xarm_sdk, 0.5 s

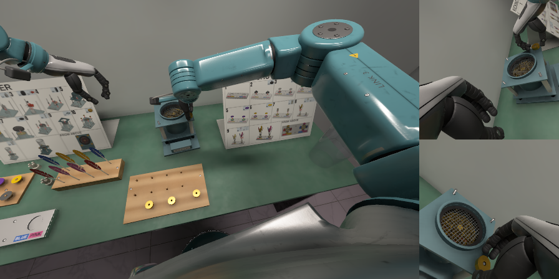R 567 -79 162, 0 0 -100, 97 -23 1, 30, tips 16 24 124, 22 69 125, 4 69 125. L 634 189 253, 0 0 -100, -59 80 0, 19, tips 15 -30 125, 21 -64 126, 4 -64 125. Base. Head -19 53. Camera 155 -24 531, 57 -20 -80, -33 -95 0
right.set_servo_cartesian([566.6, -79.5, 162.4, 179.7, 0.1, 76.7])
right.set_gripper_position(269)
right.move_thumb(15.5, 23.9, 124.4)
right.move_index(21.6, 69.1, 125.0)
right.move_middle(3.9, 69.4, 124.9)
left.set_servo_cartesian([633.9, 189.0, 252.6, -180.0, 0.0, -143.6])
left.set_gripper_position(172)
left.move_thumb(15.0, -29.8, 124.5)
left.move_index(21.2, -64.3, 125.8)
left.move_middle(3.7, -64.1, 125.1)
base.move(0.0, 0.0, 0.0)
head.move(-19.0, 52.8)

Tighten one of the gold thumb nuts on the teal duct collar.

right.set_servo_cartesian([565.4, -79.8, 162.2, 180.1, 0.1, 98.8])
right.set_gripper_position(268)
right.move_thumb(15.4, 24.0, 124.4)
right.move_index(21.6, 69.2, 125.0)
right.move_middle(3.9, 68.9, 124.8)
left.set_servo_cartesian([634.1, 189.2, 252.7, -179.9, 0.0, -143.6])
left.set_gripper_position(173)
left.move_thumb(15.0, -29.9, 124.5)
left.move_index(21.2, -64.7, 125.8)
head.move(-18.8, 52.8)
